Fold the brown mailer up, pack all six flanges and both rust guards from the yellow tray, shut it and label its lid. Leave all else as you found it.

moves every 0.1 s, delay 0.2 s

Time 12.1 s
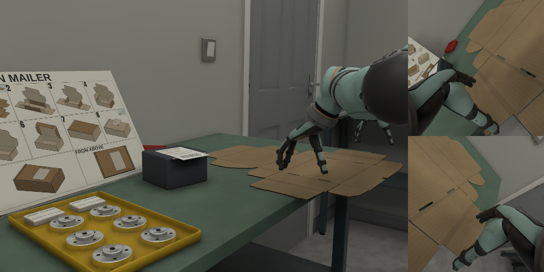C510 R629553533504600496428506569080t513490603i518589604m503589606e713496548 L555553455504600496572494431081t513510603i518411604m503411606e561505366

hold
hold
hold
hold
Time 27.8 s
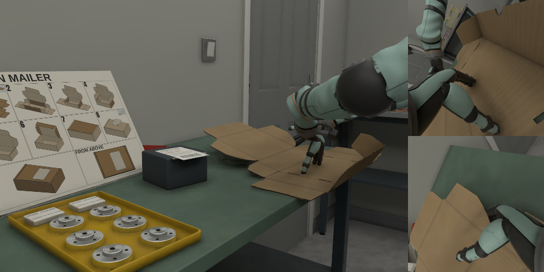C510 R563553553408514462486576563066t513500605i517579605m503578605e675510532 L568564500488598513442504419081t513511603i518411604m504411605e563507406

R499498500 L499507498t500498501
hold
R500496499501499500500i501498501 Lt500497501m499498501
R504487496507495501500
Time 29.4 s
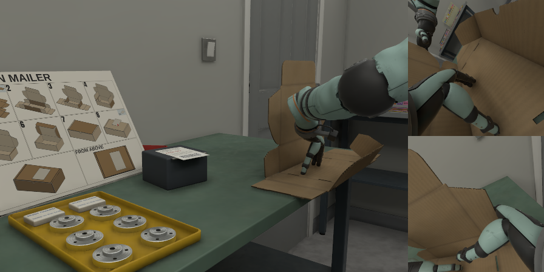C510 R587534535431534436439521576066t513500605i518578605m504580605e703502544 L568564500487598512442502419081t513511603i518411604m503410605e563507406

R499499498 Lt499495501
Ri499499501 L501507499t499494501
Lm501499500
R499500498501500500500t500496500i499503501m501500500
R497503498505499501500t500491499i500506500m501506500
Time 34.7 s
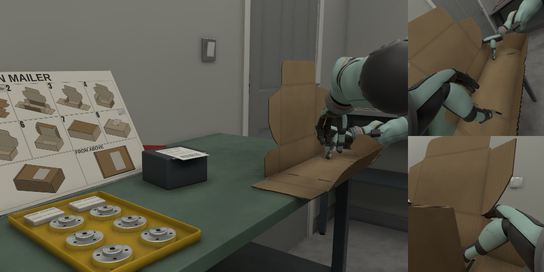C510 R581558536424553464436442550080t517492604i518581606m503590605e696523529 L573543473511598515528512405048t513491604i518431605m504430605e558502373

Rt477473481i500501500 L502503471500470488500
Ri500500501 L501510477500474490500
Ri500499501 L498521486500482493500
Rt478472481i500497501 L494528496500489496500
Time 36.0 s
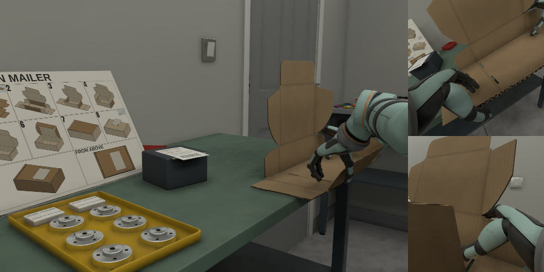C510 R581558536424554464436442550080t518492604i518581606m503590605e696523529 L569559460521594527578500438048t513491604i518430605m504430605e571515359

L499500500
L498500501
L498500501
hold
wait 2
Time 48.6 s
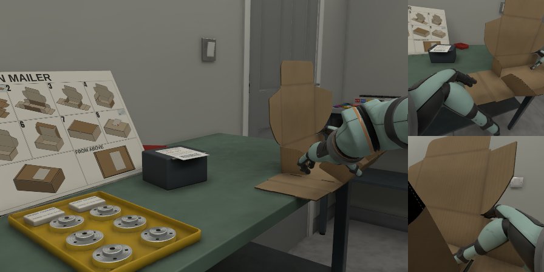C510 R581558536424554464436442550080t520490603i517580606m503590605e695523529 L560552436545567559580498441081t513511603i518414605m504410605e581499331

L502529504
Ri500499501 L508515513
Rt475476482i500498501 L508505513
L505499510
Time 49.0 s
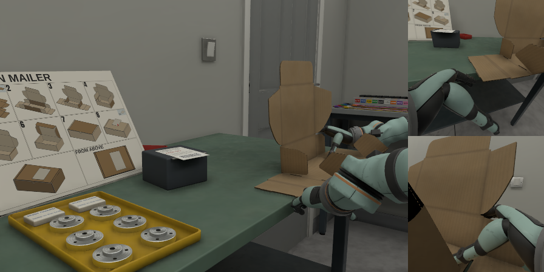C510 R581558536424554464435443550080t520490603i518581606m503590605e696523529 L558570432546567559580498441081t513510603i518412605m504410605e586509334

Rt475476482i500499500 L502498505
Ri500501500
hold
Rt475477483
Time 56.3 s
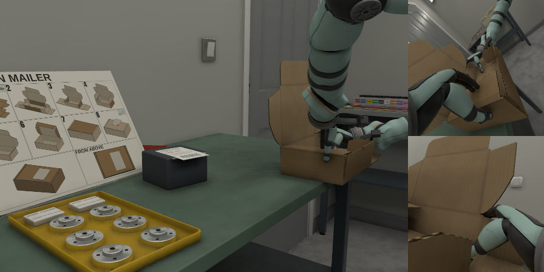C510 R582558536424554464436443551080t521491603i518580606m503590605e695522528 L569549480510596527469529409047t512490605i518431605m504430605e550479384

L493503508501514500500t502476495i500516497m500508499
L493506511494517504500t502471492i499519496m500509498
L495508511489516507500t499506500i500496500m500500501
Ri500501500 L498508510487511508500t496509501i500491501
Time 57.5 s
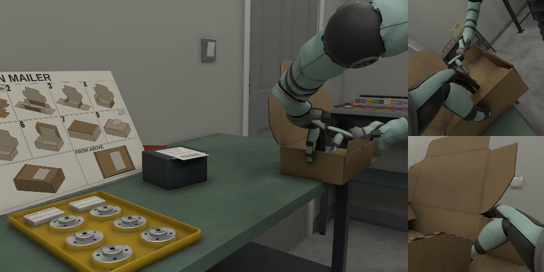C510 R582558536424554464436442550080t522491604i517582605m503590605e695522528 L565553484506599508439510422044t513489605i518432605m503432606e553487396

Ri501498501 L500505500492500506500t500496500i500499500
Ri501497501 L499505499494500505500t500499500i500501500
Rt473482488i501498500 L498507498495500504500t500494499i500504500m500503499
L497506496499500501500
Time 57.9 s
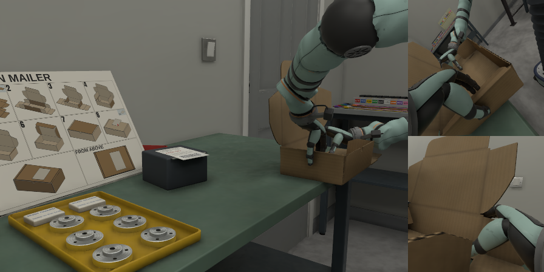C510 R582558536424553464436442551080t522491604i517582606m503590605e695522528 L565555483497600496438495421037t513484605i518435605m504433606e552482401

L496501495504500497500t500494499i500505499m500503499
L496499495506500495500t500496499i500505499m500503500
Ri500499501
Ri500498501 Lt500498500
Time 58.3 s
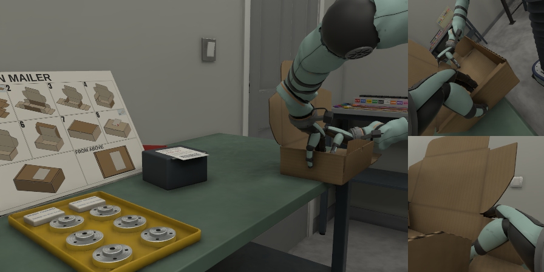C510 R582558536424554464435443550080t522491603i518580606m503590605e695522528 L564556482498600498438497421030t513479604i518436605m504436605e552483400

R499499500500500500500t473481487i500499500 Lt500498500i500506500m500503500
Ri500500499
Lt500498500
Ri500503500 Lt500498500i500506499m500503499
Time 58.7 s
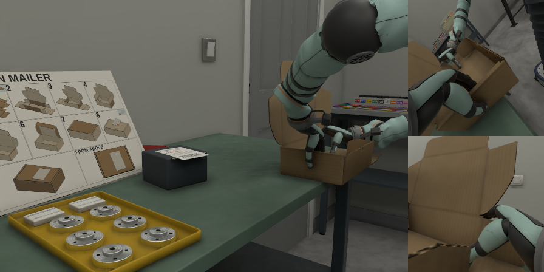C510 R581557536425553462435445552080t515485602i517579606m503590605e696521529 L564557482500600500438500421026t513476603i518438605m504438605e552485398

R503505499t481489491 Lt500498500i500506499
Rt482490491i501500500 Lt500498500i500507499m500504500
R503508500504500500500t484490492 Lt500496499m500503500
R502514499507500501500t485491493 L500499499t500495499i499508499m500503500
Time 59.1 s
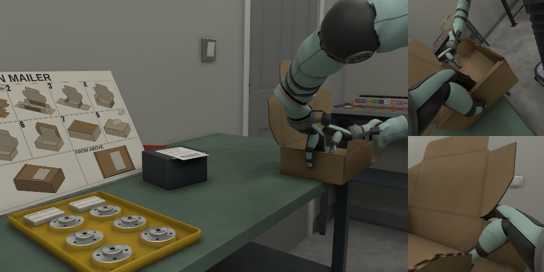C510 R581556536424553462435444552080t513484601i517582606m503590605e696522529 L564557481500600500438500421024t513475604i518439606m504439605e552485398

R502518498509501502500t485491493 L500498498502500498500t501493498i499508498m500504499
R502517497507501501500t483492493i500501500 L499498498506500495500t501492498i499508498m500504499
R499516496 L497498499509500492500t502490497i500508498m500504499
Ri499500500 L496497499511500491500t502489497i500508498
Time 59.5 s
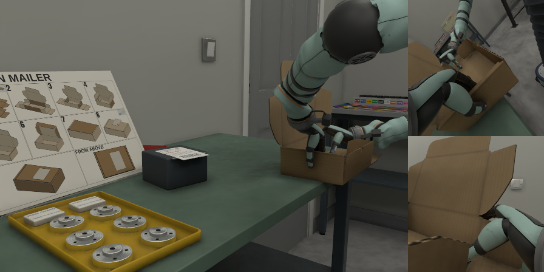C510 R582557537424554465436441549080t521489603i518581606m503590605e696522528 L564556481502600502438503421020t512475604i517443605m504442605e552485397

Ri499498501 L496497498511500491500t502487496i500508498
Rt477489492 L497497498510499492500t501486496i500508498m500503499
Rt476490492i500498500 L498497499509499493500t501486495i500509497m500504499
Rt475491493i500499500 L498498499507500494500t501485495i500510497
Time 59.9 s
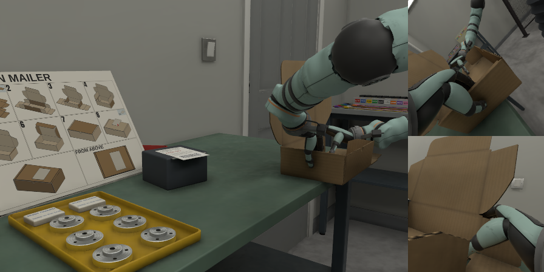C510 R582558537424555465435442549080t522490603i517582606m503590605e696522529 L563556481514597518440523423016t513473603i518445605m504444605e554493391

Rt474492493 L499498500505500496500t501484494i499511497m500504499
Rt472493493i501501500 L499498500t501483494m500505499
Rt471493492 Lt502482493i499512496
Rt470493492i501501500 Lt502480492i500513496m500506498
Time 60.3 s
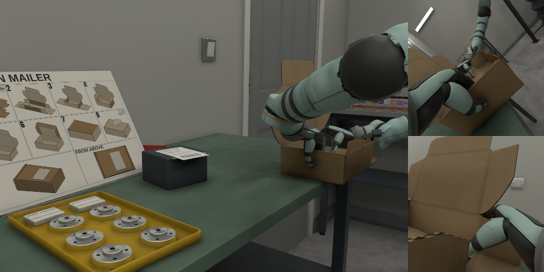C510 R582558536425555464434442549080t521491604i517581606m503590605e696522529 L563555481521594527442534426015t513472603i518445605m503445605e556499387

Rt469493492 Lt502479492i500514496
Rt471493492 L499498501501500499500t502478491i500515495m500507497
L499498500502500498500
Rt473492492 L499498500503500497500t503476489i499516494
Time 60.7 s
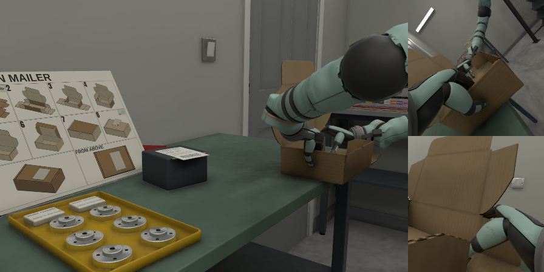C510 R583558536425556464434442549080t520491604i517582606m503590605e696521529 L563555481521594527442534426014t513472604i518446605m503445605e556499387

L499499500
Ri501500499 Lt503474488i499517493m501508497
hold
Rt474491492i501501499 Lt503473487i499518492
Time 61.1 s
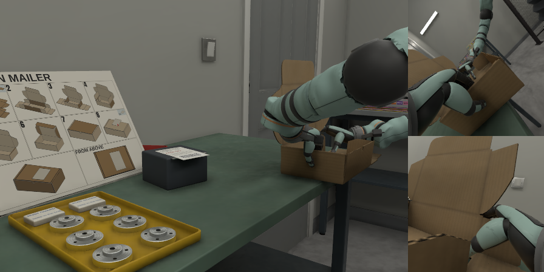C510 R583558536425556464434443549080t521491604i517582606m503590605e696521529 L564555480523593530443537427013t513472603i517446605m503445605e557500386

Ri501501500
Rt475490493i501500501 L498498501502501499500t504471486i500519492m500509496e503506499
Ri500498501 L498498501502500498500e504509498
Rt476489493 L499499500501500498500e502505498
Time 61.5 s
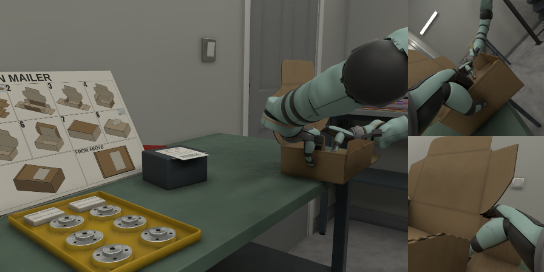C510 R583558536425555464434442549080t521491604i518583605m503590605e696521529 L564555480523593530443538427013t512472603i516446605m504445605e557500386

Rt475489492
Rt474489492i500498500
Rt473489492
hold
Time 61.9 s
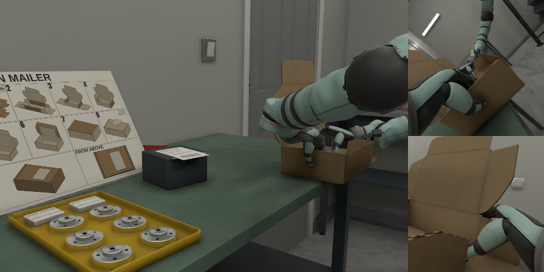C510 R583558537425556464434442548080t522491604i518581606m503590605e696522529 L563555480524592531444539427013t514472604i520446605m503446605e558503386

Rt472489491 L499498500502500499500
Rt472490491 L498498500503500498500t503470485i497520492
Le504507499
Rt470491491 L499499500
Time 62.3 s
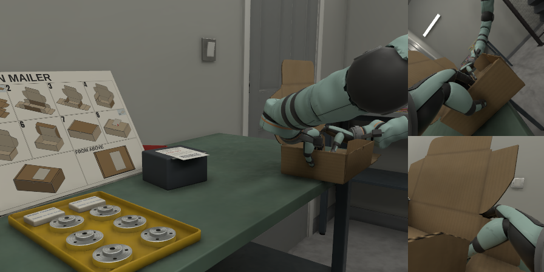C510 R582558536425555464434442549080t522491604i517579606m503590605e696522529 L563555480525591532444541428013t514472604i520446605m503445605e558503386

hold
Rt470491491
Ri500499501
Rt471490491 L499498500502500498500
Rt472490491 L498498500503500497500
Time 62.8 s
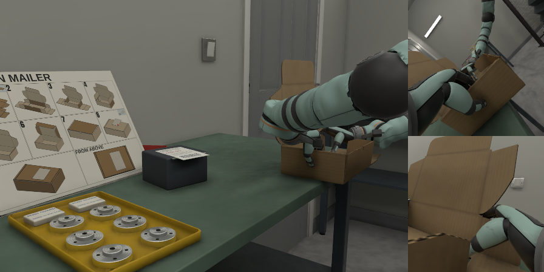C510 R582558536425555464434442549080t521491604i517579606m503590605e696522529 L563555480525591533444542428013t514471604i521446606m503445605e559505385

Rt473490492i501499500
Rt474490492
Ri501500500 Lt503472486i496521491m501510496
Rt475490492i501501500
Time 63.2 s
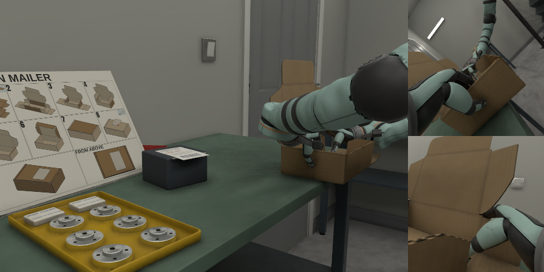C510 R582558536425555464435442549080t521491604i517580607m503590605e696522529 L563555480527590535445544429013t514471603i521446606m503445605e560506385

Ri500502499 L500499501498501502500
L501501503488501509500
L502503505480500515500
Ri500499501 L502504505480500515500t503471485m500509496
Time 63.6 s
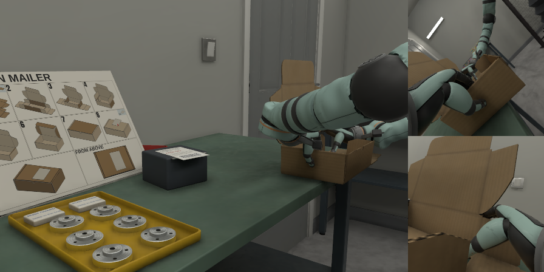C510 R582558536425555464435442549080t521491604i518580606m503590605e696522529 L563555480526591534444542429013t514471603i518446606m504445605e559505385

L501506504483500513500
Rt476489492 L500509504485500512500i499518492m500507497
Rt477489492i501499500 L500512503485500511500i499517493m500506498
Ri501500500 L499514502486500511500i499515494m500505499
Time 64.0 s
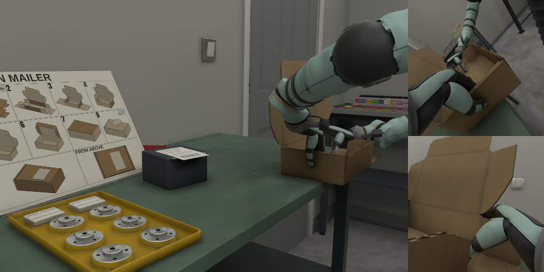C510 R582558536425555464435442549080t520491604i517581606m503590605e696522529 L564556481506600508439510421013t514473604i518448604m504448604e554493393

Rt479488492i501500499 L498515501487500510500i500517493m500507498
Ri501501499 L497516500489500508500
Rt480488493 L496517500491500506500
Rt481487493i501499501
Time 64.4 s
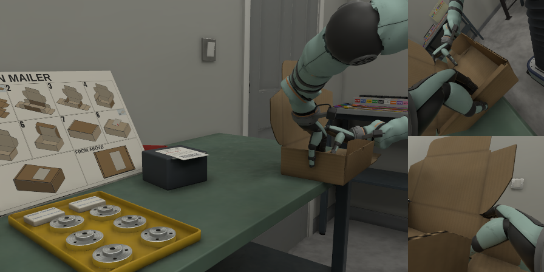C510 R583558536424555465435441548080t520492604i517582606m503590605e696522528 L565556482491599489440486422015t513477605i516450603m504449603e553486402

hold
Rt484487493i500497501
Ri500499500
Rt485486493
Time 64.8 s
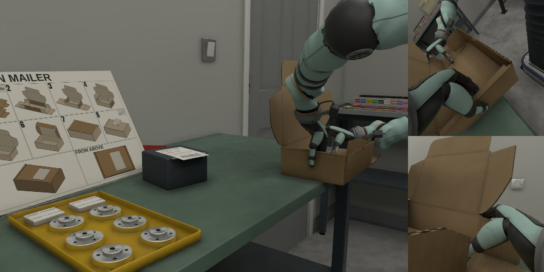C510 R583558536424555465435441548080t521492604i518582606m503590605e696522528 L565557482486598484441479422016t513479605i517451603m504449602e554484406

Rt483487493 L494515496503501497500
L494515495509501492500
Ri500499500 L494514495512500489500
Rt482487493 L494514496510500490500
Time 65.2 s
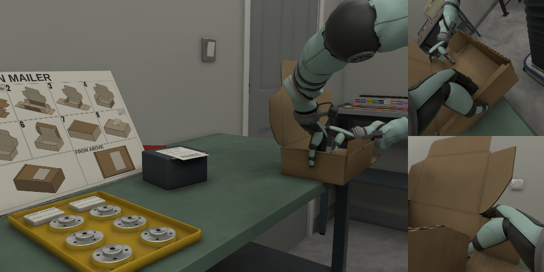C510 R583558536424555465435441548080t522492604i518582606m503590605e696522528 L565557482492599492439488422015t513478605i517451603m504450603e553487401

L496515498501500498500
R496513498 L499516500490500507500
L499517501485501511500
L498518501485501511500
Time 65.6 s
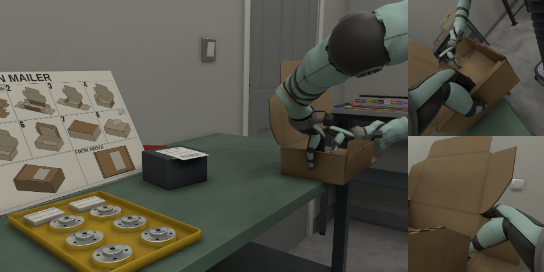C510 R583558536424555465435441548080t522492604i517581606m503590605e696522528 L564557482495600495439493421014t513476604i517450603m504449603e554488400

Ri501499501 L497518499490500507500
hold
Ri501497501
Ri501497500
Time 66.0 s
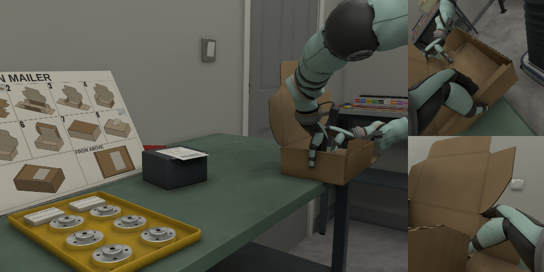C510 R583558536424555465435441548080t522492604i517582606m503590605e695522528 L565558482486597483441478423015t513479605i517452602m504450602e554485406

L495516496498500500500
Ri500499500 L494510495504500495500
Ri500499501 L494504495510501491500
Rt482487493i500498501 L495500496513501489500
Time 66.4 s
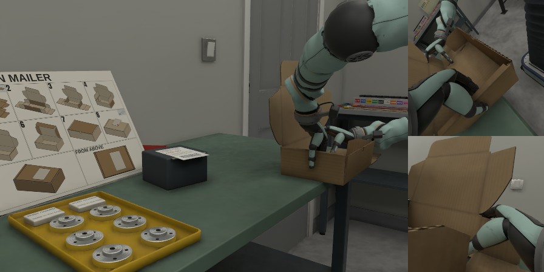C510 R583558536424555465435441548080t523492604i518580606m503590605e696522528 L565557482489599487440483422014t513478605i517452603m504450602e554486403

Ri500499500 L496497497514500488500
Ri500499500 L497496498514500488500t503470486
Rt482489494i501501500 L499495500515500489500
Rt483488494i501502500 L499496500515500489500
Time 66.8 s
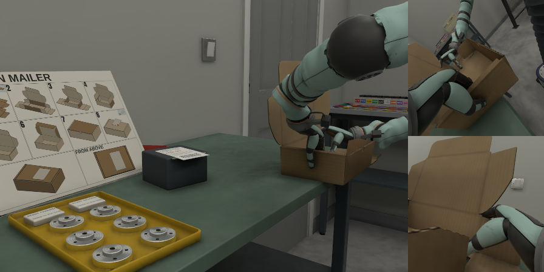C510 R582558537424555465435441548080t523491604i517580606m503590605e696522529 L563556481506600507439509422004t514470603i517454603m504453602e554493393

L498497499514500489500
Ri501500500 L498498500512500490500e508517491
L499499500509500493500t502476488i500516492
Ri501500500 L499499501505500496500
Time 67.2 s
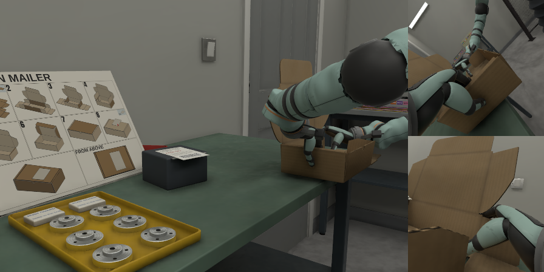C510 R582558537424555465435441548080t525491604i517583606m503590605e696522529 L563555480521594526442534426005t514469603i517452603m504451603e558502387

Rt481488493i501501499
hold
Rt480488493
Ri501500500 L501499502t503477489m500506497
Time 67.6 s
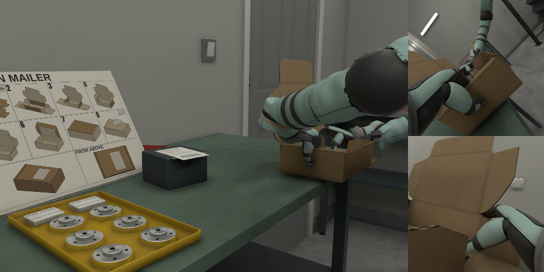C510 R582558537424555465435441548080t525492604i518583606m503590605e696522529 L563555480524592530443538427005t513469603i514452603m504451603e558503386

Rt479488494i501498501
Ri500497501 L501499502500500500500
Rt479489495
Rt479490495i500499500 L501499502500500500500
Rt478491495
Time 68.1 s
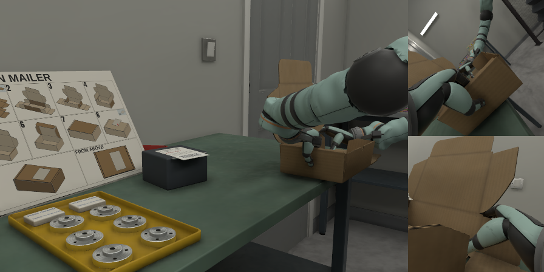C510 R582558537424555465435441549080t524492604i518582606m503590605e696522528 L563555480523593530443538427005t512469603i514452603m504451603e558503386

Ri501499500 Li503517491
L501499502499500500500
Rt478491495i501498501 L502500503493500505500
Rt478491494i501498501 L503502505486500511500
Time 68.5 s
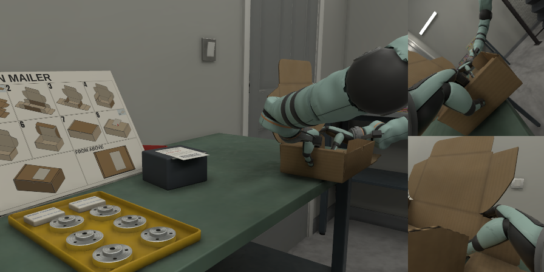C510 R582558537424555465435442548080t524492604i517581606m503590605e696522529 L563555480523593529443537427005t512469603i514452603m504451603e558503386

L503503505484500513500
Ri501499500 L504503505485500512500
Rt480492495 L504504505486500511500
Rt481491495i501500500 L503506505486500511500e497479525
